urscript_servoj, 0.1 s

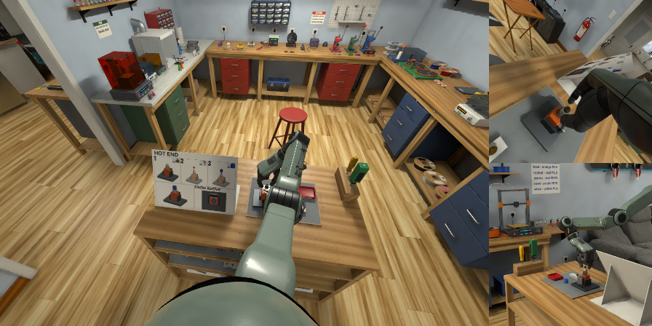R joints 30 54 40 33 -111 -115, 658 -221 140, 0 0 -100, -4 100 0, 17, tips 20 31 149, 20 82 150, 8 53 83, -13 49 75. Torso joints 723. Base. Camera 110 -14 865, 69 -12 -71, -17 -98 0
servoj([0.5181, 0.9381, 0.6904, 0.5793, -1.9415, -1.9984])
rq_move(217)
set_thumb([0.020, 0.031, 0.149])
set_index([0.020, 0.082, 0.150])
set_middle([0.008, 0.053, 0.083])
set_ring([-0.013, 0.049, 0.075])
set_torso([0.723])
set_base([0.000, 0.000, 0.0000])

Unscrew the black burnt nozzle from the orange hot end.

servoj([0.5223, 0.9213, 0.7217, 0.5903, -1.9365, -1.9625])
rq_move(216)
set_middle([0.008, 0.053, 0.089])
set_ring([-0.013, 0.048, 0.078])
